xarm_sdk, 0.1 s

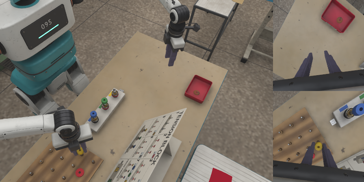R 470 -236 54, 0 0 -100, 58 81 0, 27. L 534 338 129, 0 0 -100, 73 -68 0, 44. Base. Camera 801 -361 915, -30 48 -83, 82 58 3
right.set_servo_cartesian([469.7, -235.9, 53.9, -180.0, 0.1, 144.4])
right.set_gripper_position(178)
left.set_servo_cartesian([534.1, 338.3, 129.1, -179.9, 0.0, 47.3])
left.set_gripper_position(291)
base.move(0.0, 0.0, 0.0)

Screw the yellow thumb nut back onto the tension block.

right.set_servo_cartesian([469.4, -227.4, 83.9, -180.0, 0.1, 146.4])
right.set_gripper_position(102)
left.set_servo_cartesian([534.3, 337.9, 129.8, -180.0, 0.0, 47.3])
